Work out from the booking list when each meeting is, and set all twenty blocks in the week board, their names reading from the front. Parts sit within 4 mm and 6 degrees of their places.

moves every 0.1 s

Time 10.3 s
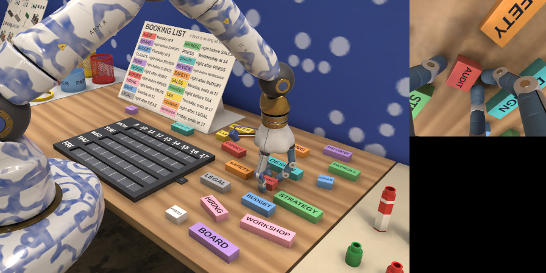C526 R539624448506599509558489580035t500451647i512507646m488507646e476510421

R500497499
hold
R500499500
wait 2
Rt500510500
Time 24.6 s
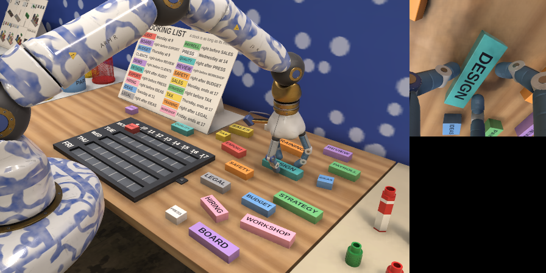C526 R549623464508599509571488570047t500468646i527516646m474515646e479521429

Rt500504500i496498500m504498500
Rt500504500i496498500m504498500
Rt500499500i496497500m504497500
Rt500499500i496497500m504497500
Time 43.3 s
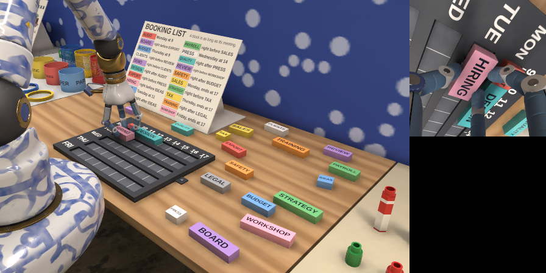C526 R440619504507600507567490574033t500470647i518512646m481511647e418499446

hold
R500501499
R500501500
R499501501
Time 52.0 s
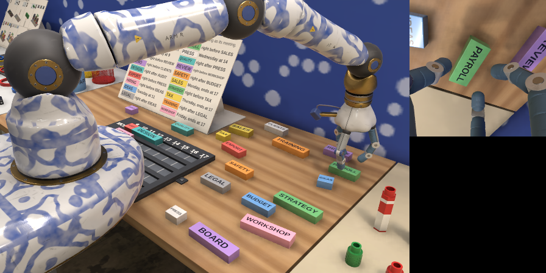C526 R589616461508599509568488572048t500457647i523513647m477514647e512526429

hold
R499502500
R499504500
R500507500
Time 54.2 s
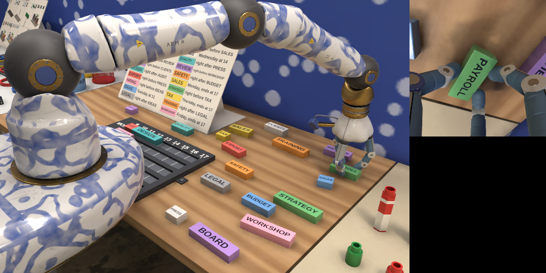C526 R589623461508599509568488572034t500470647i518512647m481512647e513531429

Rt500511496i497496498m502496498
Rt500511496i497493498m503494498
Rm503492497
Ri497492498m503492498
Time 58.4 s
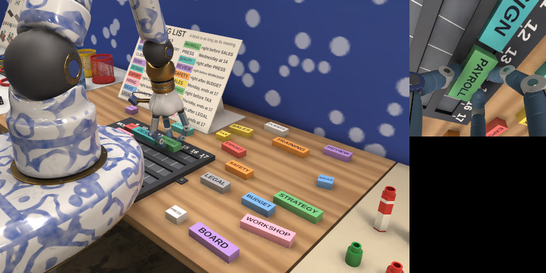C526 R475619487508599509567488573032t500470647i518512647m482511647e451483454

R498501502
R498501502500501499500
R499501502500501499500
hold
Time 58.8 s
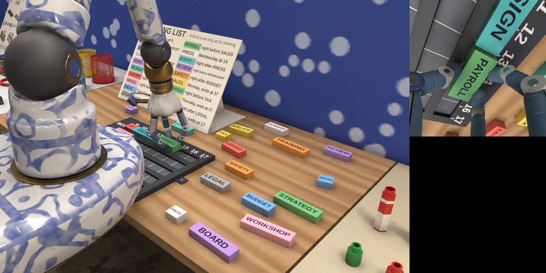C526 R474619488509599509568487573032t500470647i518512647m482511647e450483455

R500500500
hold
hold
R500499500499499501500
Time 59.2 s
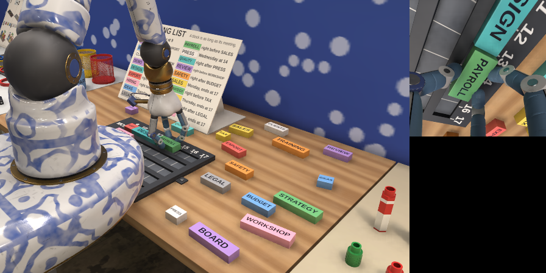C526 R474620488509599509568487573032t500470647i517512647m482511647e450483455

R500499500499499502500
R500499500498499503500
R500499500498499503500
hold
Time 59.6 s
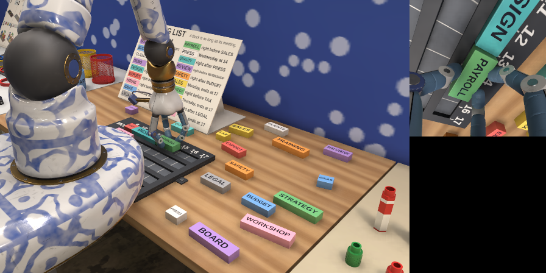C526 R474619488505600507567491574032t500470647i517512647m482511647e452483454

hold
R500500500
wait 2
R500500500500501499500
R501501500501501497500
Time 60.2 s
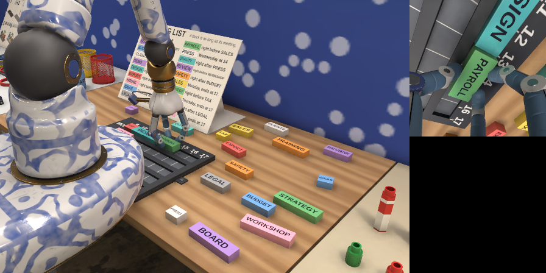C526 R474619488506600507567491573032t500470647i517512647m482511647e452483454

R500501500502501496500
R501501499502501496500
hold
hold
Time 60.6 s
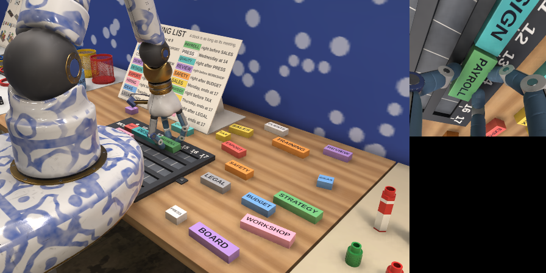C526 R474620488511599509567486573032t500470647i518511647m482511647e449483455

hold
R500500500499500501500
R500500501498500503500
R501499501498500504500
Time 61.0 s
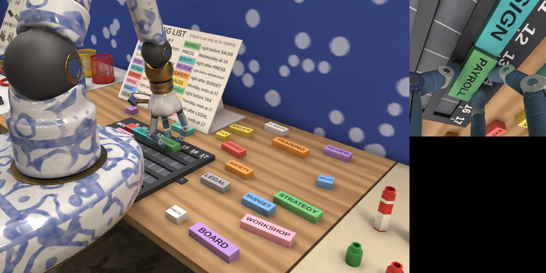C526 R474620488508599508568489573032t500470647i518511647m482511647e450484455

R501499500499500504500
hold
hold
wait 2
R499499500
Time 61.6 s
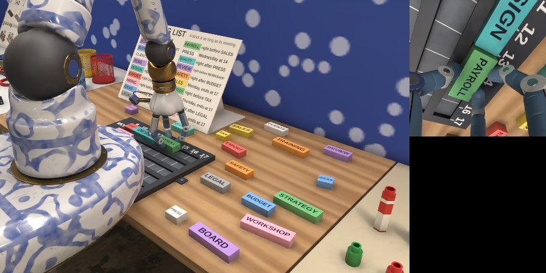C526 R474620488505600507568491573032t500470647i518511647m482511647e452484454

R498499500
hold
R500501500
hold
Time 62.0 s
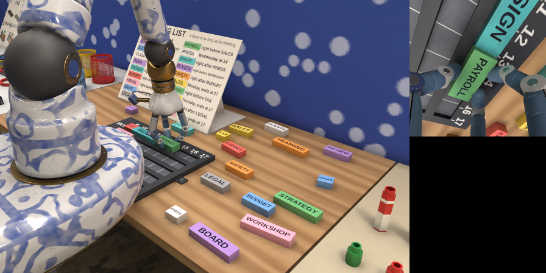C526 R474620488505600507568491573032t500470647i518511647m482511647e452484455

R500501500
R500501500
R500501500
R499501500
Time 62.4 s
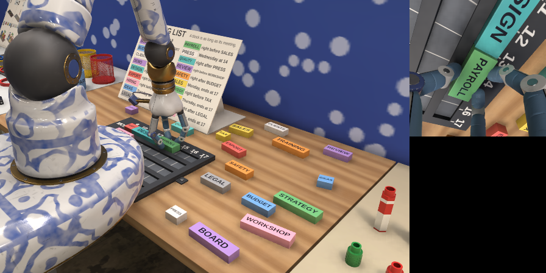C526 R474620488505600507568491573032t500470647i518511647m482511647e452484455

hold
hold
hold
Rt500493500i503502499m497502499
hold
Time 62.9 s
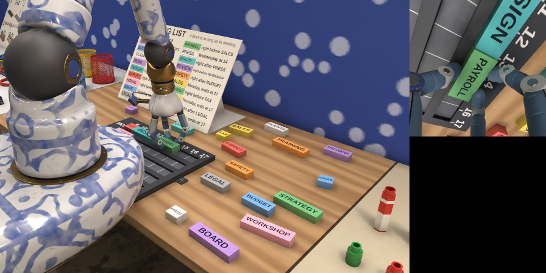C526 R474620488505600507568491573033t500469647i518511646m482511646e452484455

hold
Rt500493500i504502500m496502500
Rt500494500i503501501m497501501
Rt500496500
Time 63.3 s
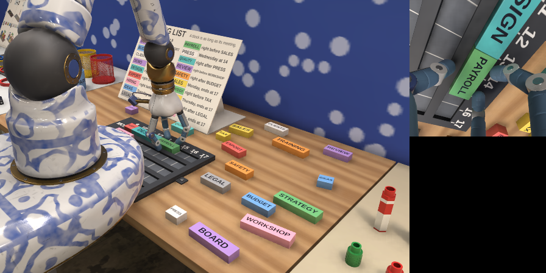C526 R474620488505600507568491573045t500460647i522514646m478514646e452484455

Rt500498500
Rt500499500
hold
Rt500499500
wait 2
R500496501
R500491501
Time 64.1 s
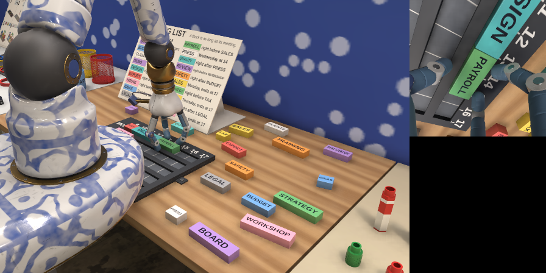C526 R474620489505600507568491573048t500457647i523514647m477514647e452484455

R504485501
R510481502499499500500
R523484504
R535490507500498500500
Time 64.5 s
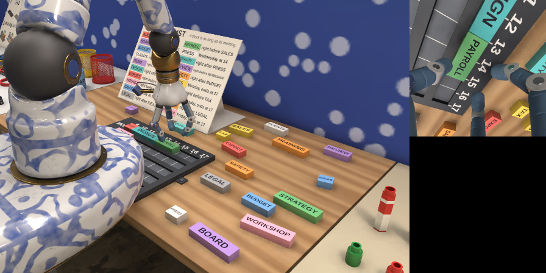C526 R479613490505600506567492573048t500457647i523514647m477514647e452481451

R543495508
R546498508501498499500
R548499509501497499500
R548500511
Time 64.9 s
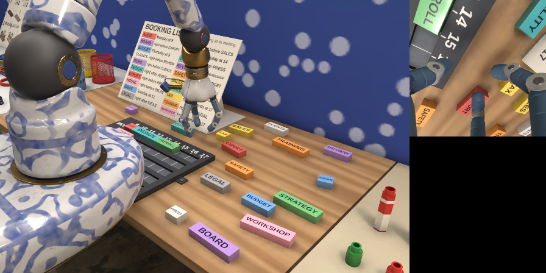C526 R498612493505600507565491576048t500457647i523514647m477514647e463484451

R546500515501498499500
R543500519501497499500
R541501524501497499500
R537501530501498499500
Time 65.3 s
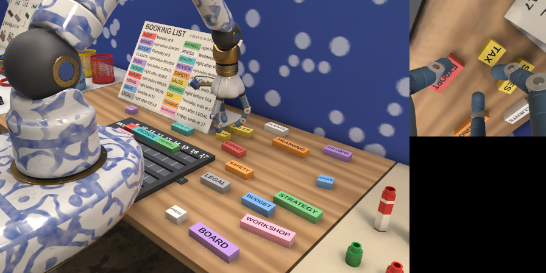C526 R515612500505600508562491578048t500457647i523514647m477514647e474493453

R530501534501498499500
R524502534501498499500
R517506528
R512509521501499499500
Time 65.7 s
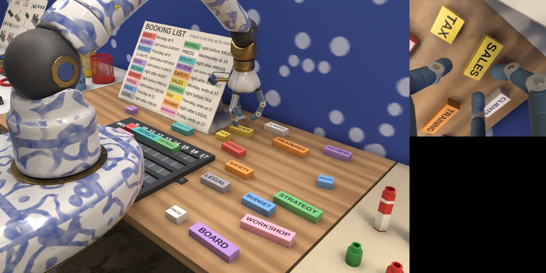C526 R527613514505600508560490580048t500457647i523514647m477514647e479506459

R506509512
R502508504
R500505501
hold
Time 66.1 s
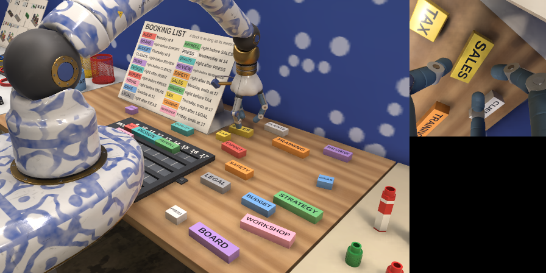C526 R530617518506599509559489580048t500457647i523514647m477514647e480511461

hold
hold
R500501500
R500504500
R500507499
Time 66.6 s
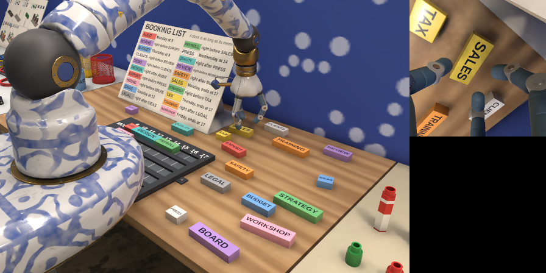C526 R530618519506599509559489580048t500457647i523514647m477514647e480512461

R500508499
R499509500501501499500
R499509501
R499507500
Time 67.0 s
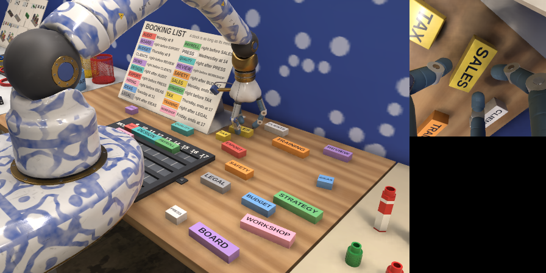C526 R529622518507599509560488579048t500457647i523514647m477514647e481513462

R500505500
hold
hold
hold
Rt500507500i497498500m503498500
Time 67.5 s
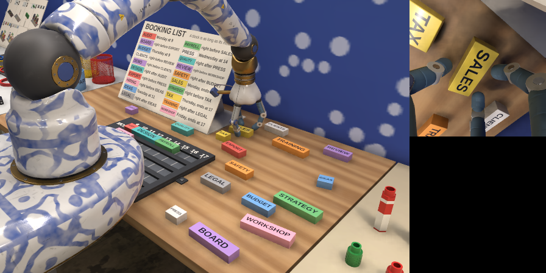C526 R529623518507599510560488579048t500457647i523514647m477514647e481514462

hold
Rt500507500
Rt500507500i497498500m503498500
Rt500507500
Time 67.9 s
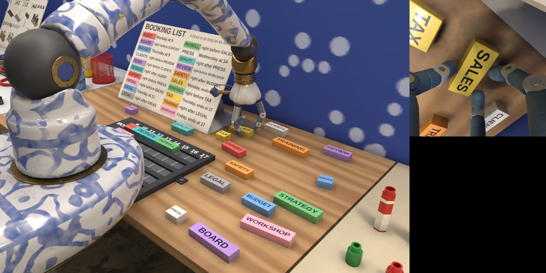C526 R529623518507599510560488579038t500465647i520512647m480512647e481514462

Rt500506500
Rt500507499m502498500
Rt500509498i498497499m502497499
Rt500510497i497496499m503495499
Rt500511497i497494499m503494499
Rt500511496i497493499m503493498
Rm503492497
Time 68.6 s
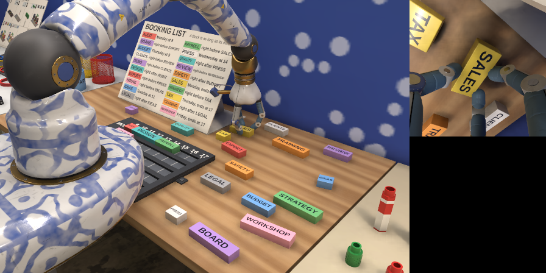C526 R529623518507599510560488579034t500470647i519512647m481512647e481514462

hold
R500496500
R500491500e496495501
R500483499
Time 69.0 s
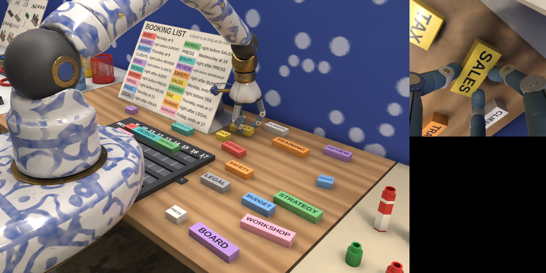C526 R529621518507599510560488579033t500470647i518512648m481511647e480513462

R499476497
R492473490499501501500
R483474482499502501500
R475481473499503500500
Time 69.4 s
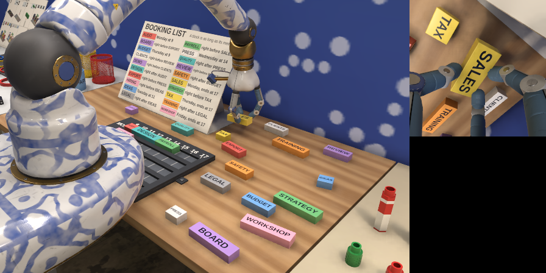C526 R526611514507599509561489579033t500470647i518512648m481511647e476502458

R469489466499503500500
R467496464499502501500
R467500463499502501500
R467500463499503501500
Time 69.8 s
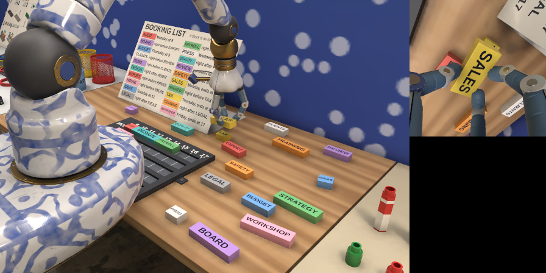C526 R512608499507599509564489576033t500470647i518512648m481511647e469488451

R466500463499503501500
R467501463498503501500
R468502464
R470505467499502501500
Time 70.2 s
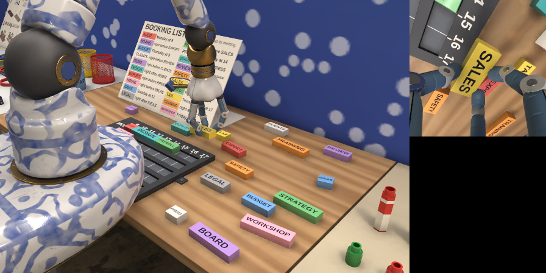C526 R500608485507599508567490574033t500470647i518512648m482511647e462479445

R473510470499502501500
R482516480
R491520490499501501500
R497517496
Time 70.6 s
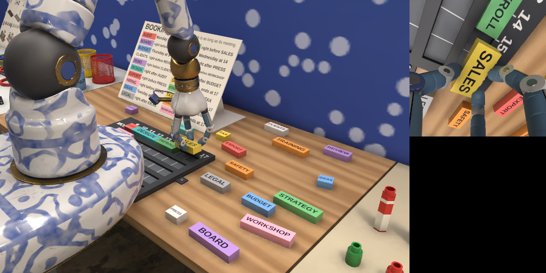C526 R490615474506600507568491572033t500470647i518512648m482511646e463479445

R499511499
R500505500
hold
hold
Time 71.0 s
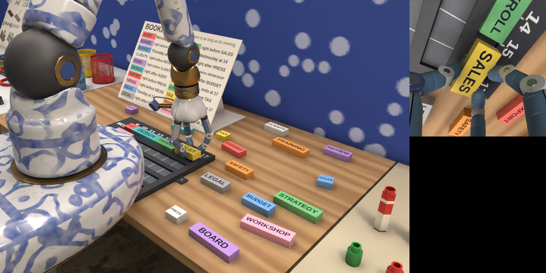C526 R490618474506600506569491572033t500470647i518512648m482511646e464481446

hold
R499501500501499501500
R498502501502499501500
R497502501502499501500
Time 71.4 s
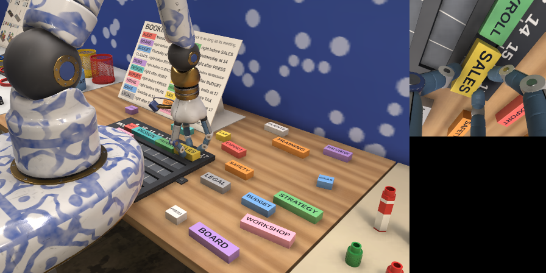C526 R489619474505600508568491573033t500470647i518512648m482511646e466481445

R497501501502499501500
hold
R499500500
hold
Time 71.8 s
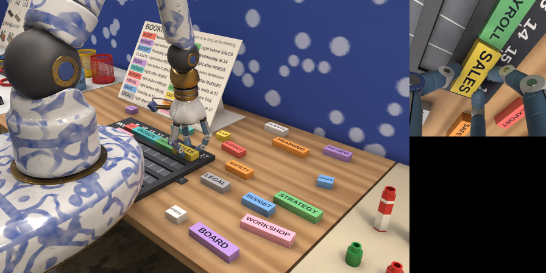C526 R489619475504599510567490573033t500470647i518512648m482511646e467481445

R500500500
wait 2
R500501500
hold
R500502500
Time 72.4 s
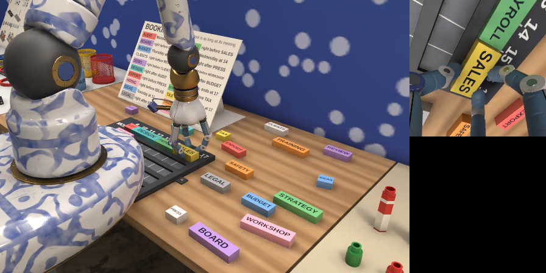C526 R489619475504599510567490573033t500470647i518512648m482511646e468481445

hold
R500501500
R501501500
R501501500
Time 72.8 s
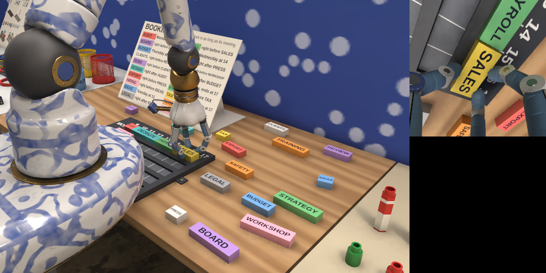C526 R489620475504599510567490573033t500470647i518512648m482511646e468482445

hold
R500500500
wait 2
R500500499t500494500i503502500m497502500
Rt500495499
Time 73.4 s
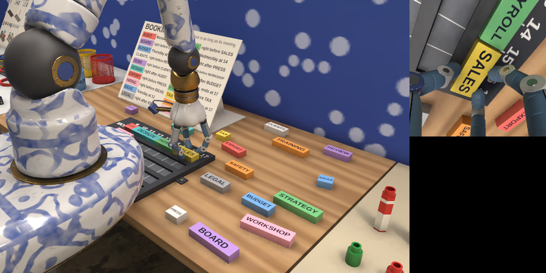C526 R489620475504599510567490573034t500469647i518512648m482511646e468482445

R500500500i503502499m497502499
Rt500494500i503502500m496502500
Rt500492500i502501500m498501500
Rt500492500i502500500
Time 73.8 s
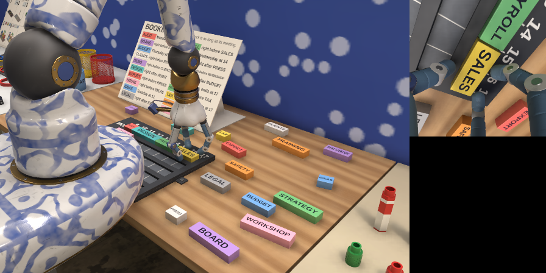C526 R489620475504599510567490573046t500460647i522514647m478514646e468482445

hold
Rt500498500m500499500
hold
hold
R500496500
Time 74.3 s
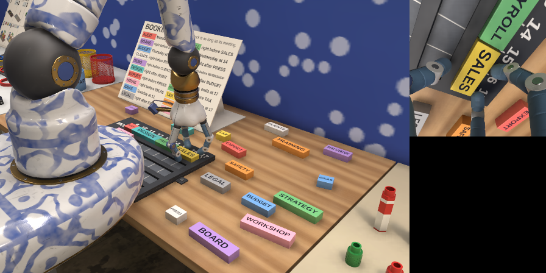C526 R489620475504599510567490573048t500457646i523513647m478513646e468482445

R501491500
R504484498
R510481496
R522484493500498500500
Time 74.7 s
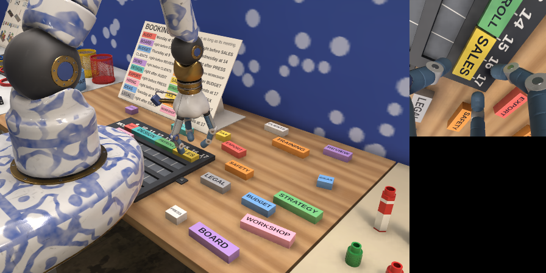C526 R491614474504599510567490573048t500457646i523513647m478513646e466478441

R534490491500496500500
R542495489500496500500
R544499486500495499500
R546500485500495499500
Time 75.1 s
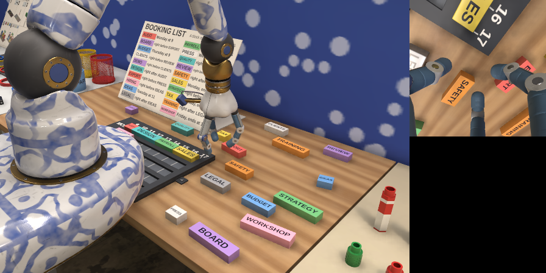C526 R510612468504599510562490578048t500457646i523513647m478513646e475479435

R547500485500495499500
R547500486500495499500
R546500486500495499500
R546500486500495499500e520513491
